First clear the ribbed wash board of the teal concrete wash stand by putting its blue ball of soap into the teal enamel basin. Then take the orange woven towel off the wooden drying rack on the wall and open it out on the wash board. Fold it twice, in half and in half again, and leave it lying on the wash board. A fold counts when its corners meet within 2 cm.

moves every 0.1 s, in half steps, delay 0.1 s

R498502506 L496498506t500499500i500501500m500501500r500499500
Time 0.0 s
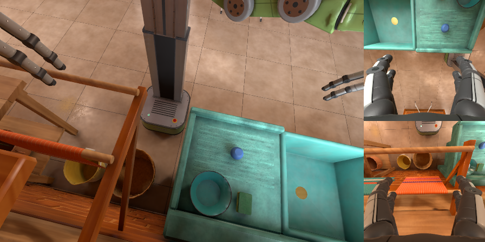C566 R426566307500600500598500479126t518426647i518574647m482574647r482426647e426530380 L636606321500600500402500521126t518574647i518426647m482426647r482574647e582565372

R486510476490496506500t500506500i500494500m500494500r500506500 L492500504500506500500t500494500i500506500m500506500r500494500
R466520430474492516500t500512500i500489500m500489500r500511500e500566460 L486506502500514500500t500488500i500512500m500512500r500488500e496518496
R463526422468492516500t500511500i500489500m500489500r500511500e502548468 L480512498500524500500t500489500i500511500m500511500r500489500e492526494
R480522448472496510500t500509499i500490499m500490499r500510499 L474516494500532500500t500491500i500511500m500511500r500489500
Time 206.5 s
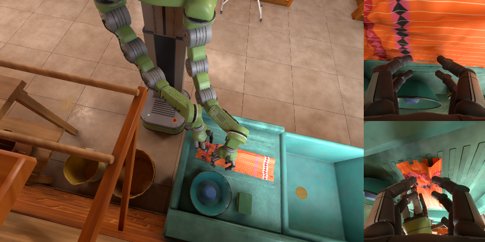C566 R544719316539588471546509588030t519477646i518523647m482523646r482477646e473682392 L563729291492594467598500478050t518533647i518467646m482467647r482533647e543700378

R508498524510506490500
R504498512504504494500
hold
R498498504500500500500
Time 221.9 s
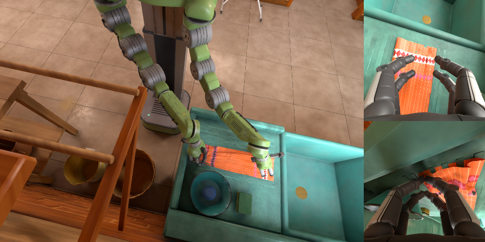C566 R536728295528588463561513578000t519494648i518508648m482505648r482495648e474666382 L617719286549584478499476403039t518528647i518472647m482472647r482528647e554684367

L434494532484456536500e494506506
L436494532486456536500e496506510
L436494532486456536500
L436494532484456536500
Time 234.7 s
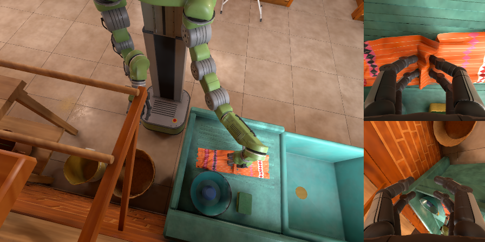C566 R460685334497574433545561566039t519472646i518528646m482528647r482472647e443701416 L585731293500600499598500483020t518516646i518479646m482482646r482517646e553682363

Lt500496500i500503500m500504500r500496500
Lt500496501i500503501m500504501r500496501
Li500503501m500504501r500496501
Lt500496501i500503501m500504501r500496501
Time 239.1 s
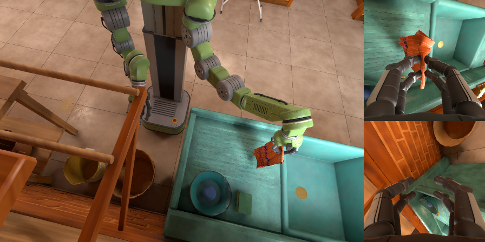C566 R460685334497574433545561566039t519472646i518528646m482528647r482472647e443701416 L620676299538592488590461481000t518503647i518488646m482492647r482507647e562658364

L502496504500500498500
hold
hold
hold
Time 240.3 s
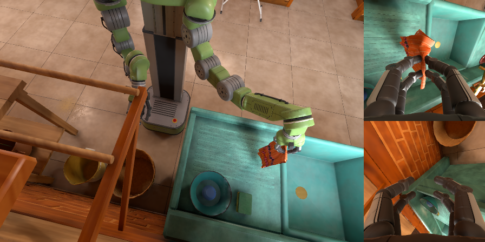C566 R460685334497574433545561566039t519472646i518528646m482528647r482472647e443701416 L622675300540591487589458481000t518503647i518488646m482492647r482507647e562658364

hold
hold
hold
hold
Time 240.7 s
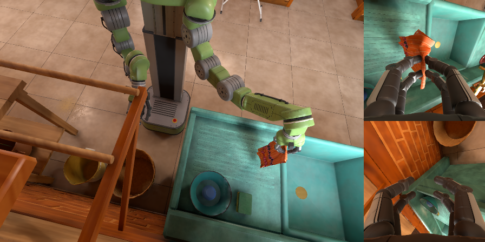C566 R460685334497574433545561566039t519472646i518528646m482528647r482472647e443701416 L622675300540591487589458481000t518503647i518488646m482492647r482507647e562658364

hold
hold
hold
hold
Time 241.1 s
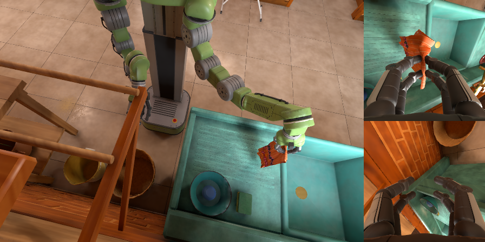C566 R460685334497574433545561566039t519472646i518528646m482528647r482472647e443701416 L622675300540591487589458481000t518503647i518488646m482492647r482507647e562658364

hold
hold
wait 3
L488506504500500498500
L476516508500500494500
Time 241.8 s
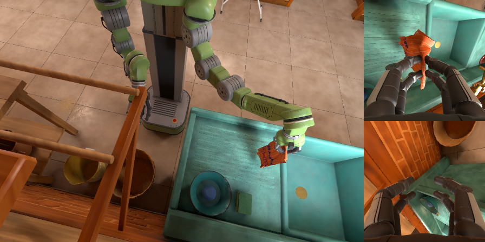C566 R460685334497574433545561566039t519472646i518528646m482528647r482472647e443701416 L622675300540591487589458481000t518503647i518488646m482492647r482507647e562658364

L460528510502500492500
L444534514502498492500
L428536517500498492500
L420532519500500494500
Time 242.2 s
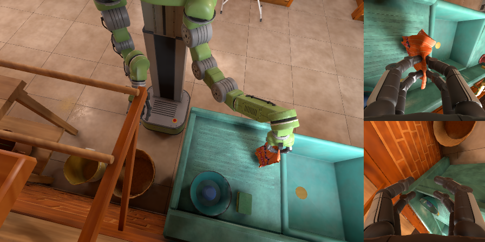C566 R460685334497574433545561566039t519472646i518528646m482528647r482472647e443701416 L615681301544589488587454481000t518503647i518488646m482492647r482507647e556667366

L416530521500500496500
L416528521
L418532519500498498500
L422538519500498496500
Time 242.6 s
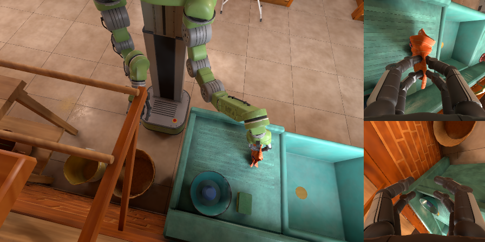C566 R460685334497574433545561566039t519472646i518528646m482528647r482472647e443701416 L598688305548587487585451482000t518503647i518488646m482492647r482508647e545678372

L424548519
L428552517500500496500
L430558514500500496500
L434560514500500496500
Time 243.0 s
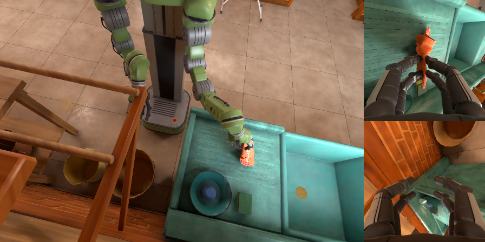C566 R460685334497574433545561566039t519472646i518528646m482528647r482472647e443701416 L583697308550585486584448482000t518503647i518488646m482492647r482508647e536687379

L436562516500500496500
L436562516500500494500
L438564514500500494500
L438564514498500494500
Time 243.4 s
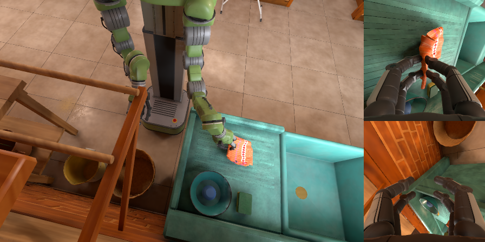C566 R460685334497574433545561566039t519472646i518528646m482528647r482472647e443701416 L569710311554583486581445482000t518503647i518488646m482492647r482508647e528697386

L438562514498498492500
L438558516498500492500
L442550514498500492500
L450540512498500492500
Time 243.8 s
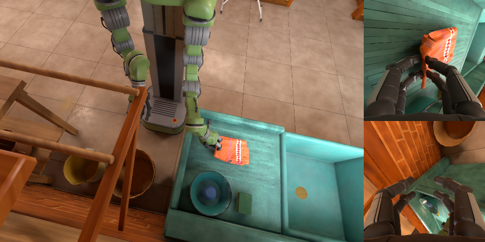C566 R460685334497574433545561566039t519472646i518528646m482528647r482472647e443701416 L557723314558580485578440483000t518503647i518488646m482492647r482508647e523705393

L464528508498500494500
L478516506500500496500
L490506504500500498500
hold
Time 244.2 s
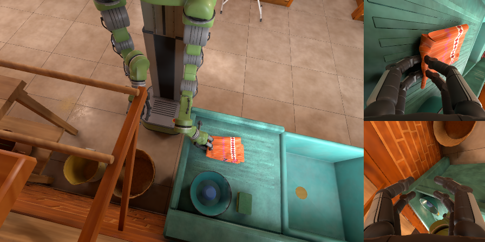C566 R460685334497574433545561566039t519472646i518528646m482528647r482472647e443701416 L549730316562577484575436484000t518503647i518488646m482492647r482508648e520708397

L500500502
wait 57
L500498502
Lt500491495i500514494m500514493r500485492
L500496502t500503498i500503497m500501497r500498496
L500494502t500514500i500493500m500490500r500510499
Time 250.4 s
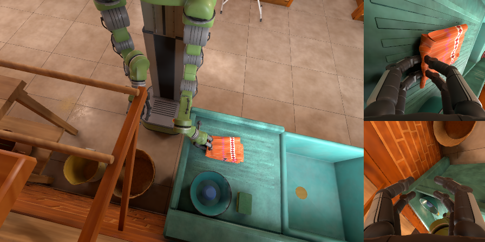C566 R460685334497574433545561566039t519472646i518528646m482528647r482472647e443701416 L549730316562577484575436484000t518504647i518488646m482492647r482508647e520708397

Lt500517501i500490501m500487501r500513500
L498494502t500514501i500490502m500487502r500513501
L498494502t500506500m500493501
Lt500501500i500496501r500502500
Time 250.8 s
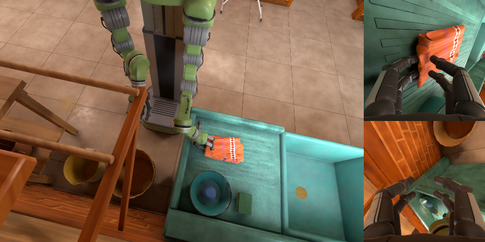C566 R460685334497574433545561566039t519472646i518528646m482528647r482472647e443701416 L549729316562577484575436484022t518520647i518482646m482481647r482519646e520708397

L500498502i500497500m500499500
Li500497500
hold
hold
Li500497501
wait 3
L496490502t500505500i500491501m500495500r500505500
L492480502t500511500i500484501m500489500r500511501
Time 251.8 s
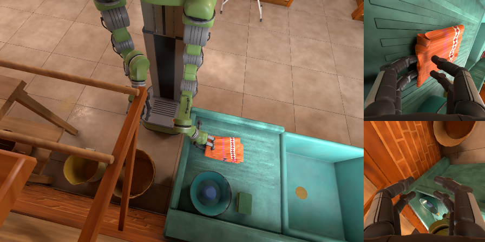C566 R460685334497574433545561566039t519472646i518528646m482528647r482472647e443701416 L549728316562577484575436484026t518521647i518479646m482479647r482521646e520708397

L490464502498500502500t500515500i500480500m500484500r500516500
L494450502498502506500i500489500r500513500
L512436498498502516500t500506499i500496499
L532430494496504528500
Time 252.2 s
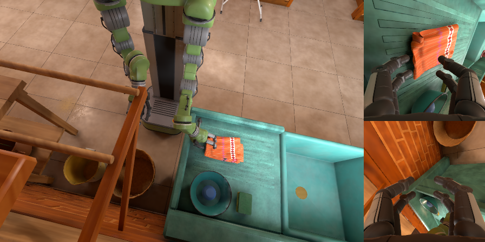C566 R460685334497574433545561566039t519472646i518528646m482528647r482472647e443701416 L548720316559579483577438484059t518536647i518461647m482464647r482536647e519705396

L554432486494504536500t500501500i500501500
L570440482494504538500
L584460477496504536500e560452462
L592482475498504532500e566464462
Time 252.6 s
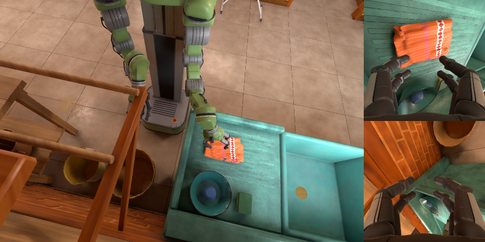C566 R460685334498574433545561566039t519472646i518528646m482528647r482472647e443701416 L559708312537590479590459483060t518538647i518462647m482462647r482538647e527697389

L598500471498504528500e570476462
L600512469496504526500e574482465
Re502500498 L596516471496502522500e572482465
L588514475498502520500
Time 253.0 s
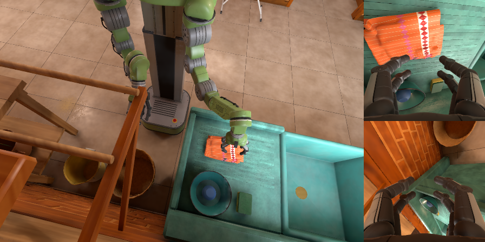C566 R460685334497574433545561566039t519472646i518528646m482528647r482472647e443701416 L579709305517596478596479481060t518538647i518462647m482462647r482538647e541690381

L568510482498502514500
L544506488496502508500
L518504496498500504500
L504500500
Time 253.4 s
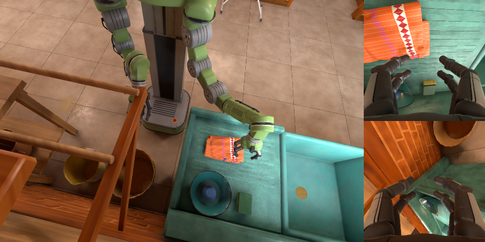C566 R460685334497574433545561566039t519472646i518528646m482528647r482472647e443701416 L591711301507597477597488480060t518538647i518462647m482462647r482538647e553686375

hold
hold
hold
hold
L498500504502508496500t500495500i500506500m500505500r500495500
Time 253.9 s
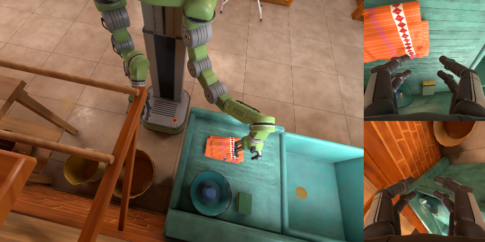C566 R460685334497574433545561566039t519472646i518528646m482528647r482472647e443701416 L592712301507597477597488480060t518538647i518462647m482462647r482538647e553686375

L500500504504516494500i500510500
L500502506508528490500t500495500i500505500m500505500r500495500
L502504506512538484500t500495500i500506500m500505500r500495500
L504508508516546480500t500495500m500505500r500495500
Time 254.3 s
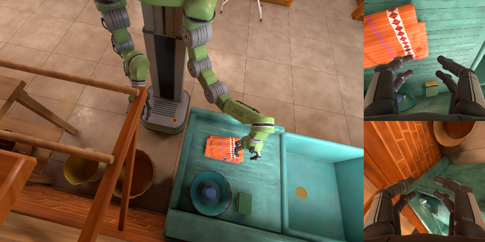C566 R460685334497574433545561566039t519472646i518528646m482528647r482472647e443701416 L592712302508597479594485469048t518533647i518469647m482467647r482534647e553685375

L504506508516550480500t500497499i500504499m500504499r500496499
L502508508516550480500t500493499i500510498m500510498r500490498
L502508508516550480500t500499500i500500499m500501500r500498500
L504508508518550480500i500498501r500501501
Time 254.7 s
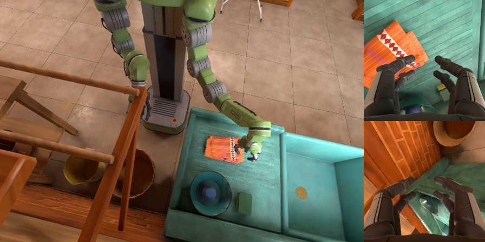C566 R460685334497574433545561566039t519472646i518528646m482528647r482472647e443701416 L593714303516598486575478437037t518527646i518474646m482473646r482527646e551684375

L504506508518550480500
L502506508516550480500
L502508510516550480500i500499500
L504508510516550480500
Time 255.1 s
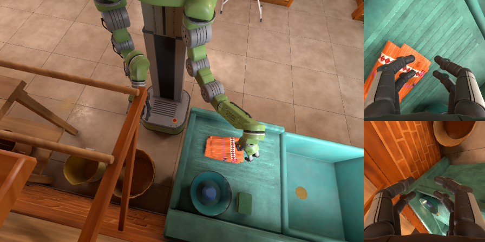C566 R460685334497574433545561566039t519472646i518528646m482528647r482472647e443701416 L594716304526596490544479412039t518528647i518472647m482472647r482528647e548684376

L502508510516550480500
L502506508516550480500
L502508510516550480500
L504508510516548480500
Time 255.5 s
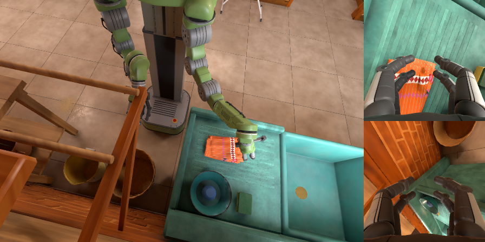C566 R460685334497574433545561566039t519472646i518528646m482528647r482472647e443701416 L595718306536593490506487401039t518528647i518472647m482472647r482528647e545687379

L504508510516544482500
L502504506512534486500
L500502504506522492500
L498500504502510496500
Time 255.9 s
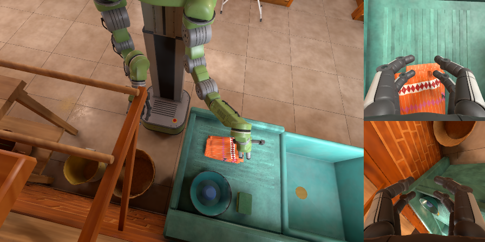C566 R460685334497574433545561566039t519472646i518528646m482528647r482472647e443701416 L597720307544589487474499403040t518528647i518472647m482472647r482528647e542690383

hold
L498498502
hold
L500500502502500500500
L500506502510500504500
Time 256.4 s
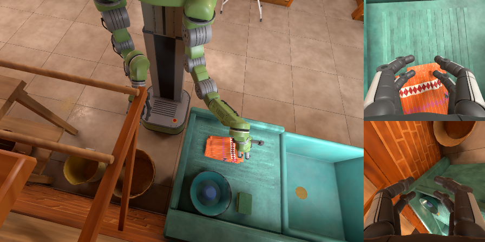C566 R460685334497574433545561566039t519472646i518528646m482528647r482472647e443701416 L597720307545588486470500405040t518528647i518472647m482472647r482528647e541690383

L500514500518498506500
L502520498520498508500
L502524498520500508500
L500520500512500504500
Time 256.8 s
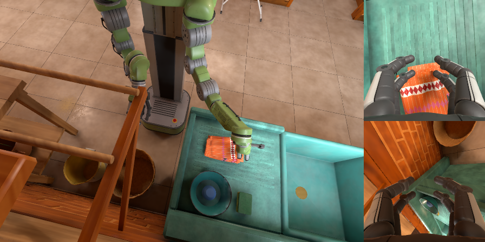C566 R460685334497574433545561566039t519472646i518528646m482528647r482472647e443701416 L597723307541591496471509405040t518528647i518472647m482472647r482528647e543687379

L498516502504500502500
L498512502
L500506502
L500496502
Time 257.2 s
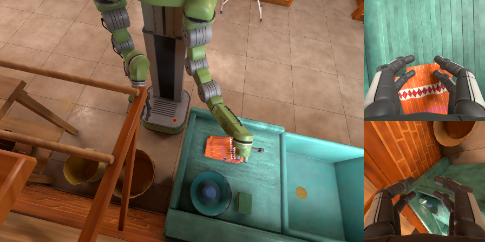C566 R460685334497574433545561566039t519472646i518528646m482528647r482472647e443701416 L597727307539592501470514406040t518528647i518472647m482472647r482528647e544686376

L498486502
L498472504
L498464506
L498462508
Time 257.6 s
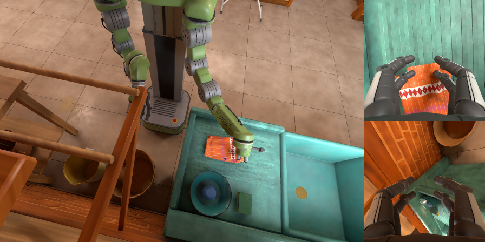C566 R460685334497574433545561566039t519472646i518528646m482528647r482472647e443701416 L597725307539592501470514406040t518528647i518472647m482472647r482528647e544685376

L498466508
L500478508
L500490504
hold
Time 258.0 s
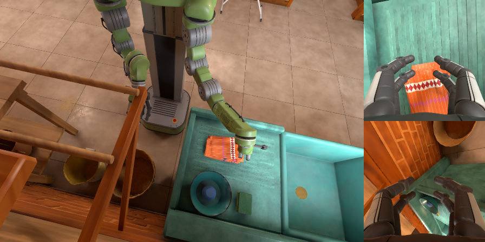C566 R460685334497574433545561566039t519472646i518528646m482528647r482472647e443701416 L597719308539592501470513405040t518528647i518472647m482472647r482528647e545682376

hold
R514500504502500498500t500505500i500495500m500493499r500506500 L496498508502502502500t500494500i500506500m500506500r500494500
R532502504504498496500t500511500i500489500m500488499r500512500 L492498516502506508500t500489500i500512500m500511500r500488500
R562506504506496492500t500511500i500488500m500489500r500512500 L490498528504510514500t500488500i500512500m500512500r500487500
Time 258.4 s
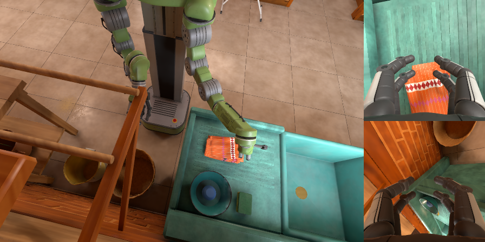C566 R461685334498575434545560566037t519473646i518527646m482526647r482473647e443701416 L597719308539592501470514406037t518526647i518473647m482473647r482527647e545682377

R586510503510496488500t500502500i500496499m500495499r500505499 L488498536506512520500t500497499i500505499m500504499r500495499
R600512503512496486500t500506498i500490497m500490497r500510497 L486498544508514526500t500493498i500510497m500510497r500490497
R606512503514494484500t500501500i500500501m500499500r500501500 L484500548508518528500t500499500i500501500m500501500r500499500
R608512503514494482500t500504499i500495499m500495499r500505499 L484500548508518528500t500496499i500506498m500506498r500494498
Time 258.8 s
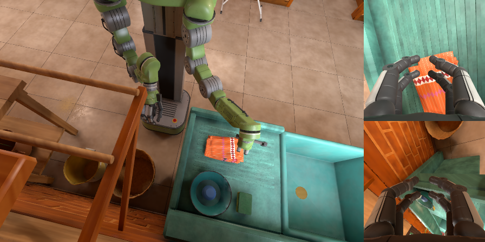C566 R478687334504579439547552571017t519483646i518516645m482515645r482485646e450698413 L595719315526596502460513409015t518516646i518485646m482484646r482515646e546680381

R608512503512494482500t500499501i500501501m500502501r500498501 L486500546508518528500t500501501i500499501m500499501r500501501
R608512503512492484500t500501500i500497500m500498500r500502500 L492502546510518530500t500499499i500503499m500503499r500497499
R608514503514492484500t500505498i500492497m500492497r500508497 L498504546512518530500t500495498i500508497m500508497r500492497
R604522499512494484500t500501500i500499500m500500501r500501500 L504502542512516526500t500500501i500500501m500500501r500500501
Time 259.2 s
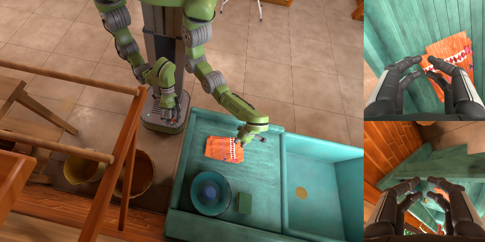C566 R501691334516583447550540577013t519485646i518514646m482513646r482487646e459695408 L592720324507600506446509416010t518514646i518488646m482487645r482512646e549677385

R600532497512496486500t500499501i500504501m500504501r500496501 L506504536512514522500t500497500i500504499m500503499r500496499
R596546495510496490500t500497502m500506502 L504502528510510516500t500503502i500494503m500495503r500506503
R592556493510496492500 L502500520506506512500
R588562491510496492500i500501501r500498501 L500498510504504506500
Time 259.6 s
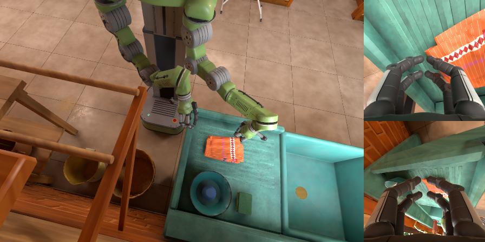C566 R523697334524586455550528582012t519486646i518514646m482513646r482487646e468693405 L593721332492599514437506423004t518511646i518491645m482490645r482509645e553670386

R586562489510496492500 L500498504i500498500r500502500
R584562489510496494500 L498498502500500500500m500499500
R578556491508498494500
R558542496506498494500
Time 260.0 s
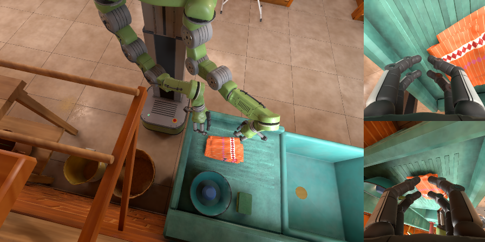C566 R542711331528589463549520585014t519485647i518515647m482514646r482485647e475690402 L593721333490598515435505424011t518514647i518486646m482486647r482513647e554669386

R536526498
R516512500500498496500
hold
hold
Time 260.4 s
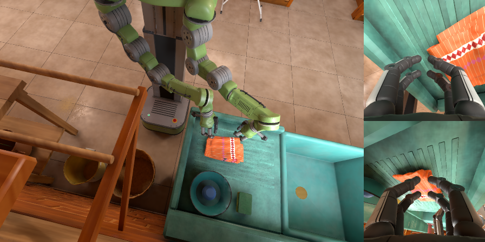C566 R551718330530589467548516586014t519485647i518515647m482514646r482485647e478687401 L593721333490598515435505424012t518514647i518486646m482486647r482514646e554669386

hold
hold
hold
R500498500
hold
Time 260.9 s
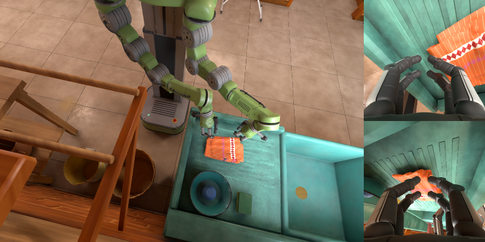C566 R551718330531589466548516586014t519485647i518515647m482514646r482485647e478687401 L593721333490598515435505424012t518514647i518486646m482486647r482514646e554669386

hold
hold
R504502502502508496500t500495500i500505500m500506501r500495500 L498506504
R510504502504518490500 L498516504
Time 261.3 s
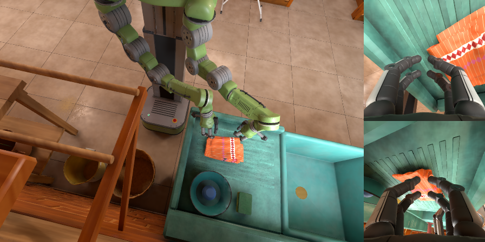C566 R551718330531589466549516586014t519485647i518515647m482515646r482485647e478687401 L593721333490598515435505424012t518514647i518486646m482486647r482514646e554669386

R514508502506526486500m500504500 L498524502
R516508502506530482500m500502500 L498526502
R518510502506530482500 L498522502
R516512502506528484500 L498516502
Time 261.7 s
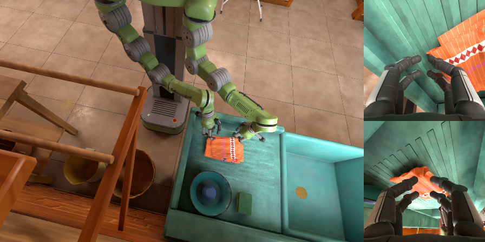C566 R555720329533587464565506575023t519480647i518520647m482520647r482480647e479688402 L593726333490598515435505424012t518514647i518486646m482486647r482514646e554672386

R510512502504518490500 L498512502
R504514502 L498510504
R502516502500502498500 L498508504
R502516502 L498506502
